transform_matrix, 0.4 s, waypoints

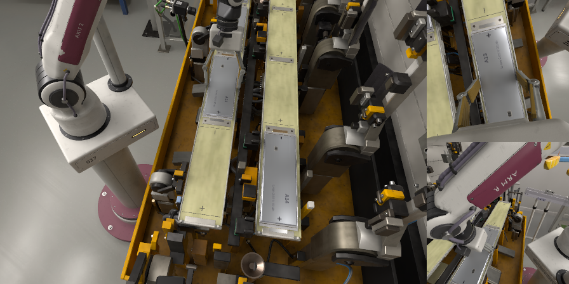R 204 442 324, 23 -23 -95, -70 -71 0, 97. Camera 713 14 1014, -41 32 -85, 60 80 1
matrix: 0.671 -0.705 0.232 0.204 -0.667 -0.710 -0.228 0.442 0.325 -0.002 -0.946 0.324; gripper: 0.097

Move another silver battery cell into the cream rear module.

matrix: 0.671 -0.705 0.232 0.204 -0.667 -0.710 -0.228 0.442 0.325 -0.001 -0.946 0.339; gripper: 0.080
